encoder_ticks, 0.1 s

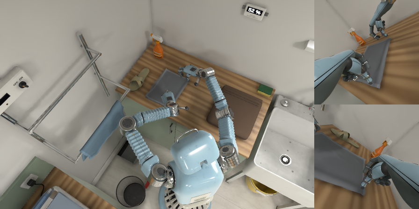R joints 63 35 -12 57 58 -65 -23, 748 -192 967, 1 0 -100, 86 51 1, 40, tips 16 61 127, 26 117 127, 7 117 127, -9 63 72, -20 61 62. L joints 90 42 -79 109 40 -80 90, 580 -23 968, 0 0 -100, -100 6 0, 40, tips 16 -61 128, 25 -117 128, 7 -117 127, -9 -63 71, -20 -60 63. Torso joints 369. Camera -141 201 2327, 47 -9 -88, -25 -97 -4
2762,2449,1910,2695,2707,1306,1788,40,16,61,127,26,117,127,7,117,127,-9,63,72,-20,61,62,3068,2523,1149,3291,2505,1142,3076,40,16,-61,128,25,-117,128,7,-117,127,-9,-63,71,-20,-60,63,369

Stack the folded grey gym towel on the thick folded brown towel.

2761,2447,1911,2686,2708,1312,1782,40,16,61,127,26,117,127,7,117,127,-10,63,72,-20,61,62,3062,2521,1146,3288,2499,1147,3076,40,16,-61,128,25,-117,128,7,-118,127,-9,-63,71,-20,-60,63,369
